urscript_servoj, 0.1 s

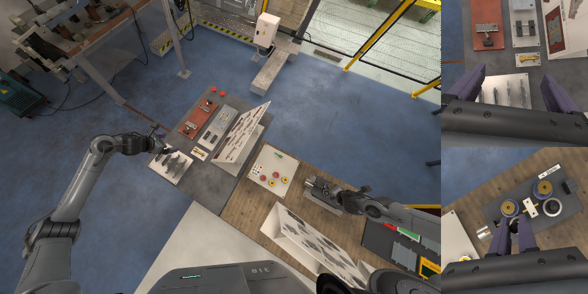R joints 39 93 -105 108 -10 -37 -36, 231 -597 136, 26 -36 -90, -82 -57 0, 17. L joints 24 45 -27 99 -66 -25 -127, 524 229 249, 37 -41 -83, -77 -64 -3, 94. Torso joints 682. Camera 216 -4 931, 36 -3 -93, -8 -100 0
servoj([0.6886, 1.6220, -1.8329, 1.8879, -0.1662, -0.6388, -0.6311]) # right
rq_move(209) # right
servoj([0.4114, 0.7794, -0.4769, 1.7236, -1.1470, -0.4393, -2.2248]) # left
rq_move(0) # left
set_torso([0.682])

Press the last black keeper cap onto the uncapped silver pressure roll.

servoj([0.6626, 1.5804, -1.8525, 1.8438, -0.1166, -0.6462, -0.6206]) # right
rq_move(255) # right
